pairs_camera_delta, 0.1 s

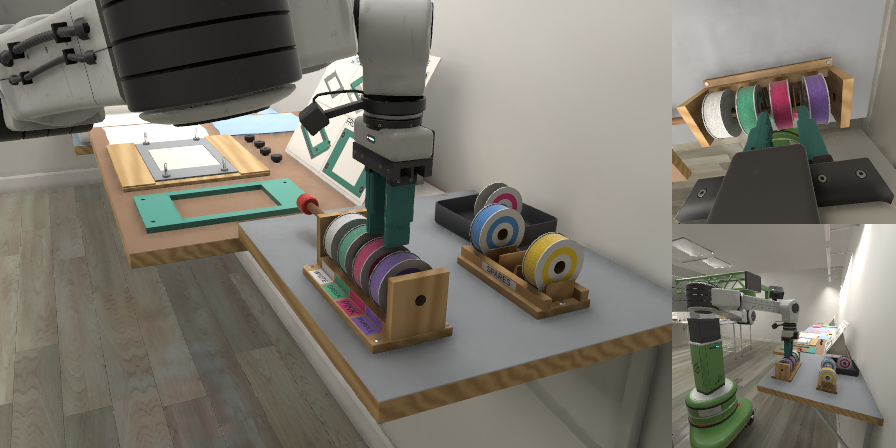R 59 5 741, -1 93 37, 41 34 -85, 33. Camera 383, 1 -93 -37

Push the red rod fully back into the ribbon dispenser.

position x=-2 y=-24 z=-3 rotation rx=+0.1 ry=-6.8 rz=-2.6
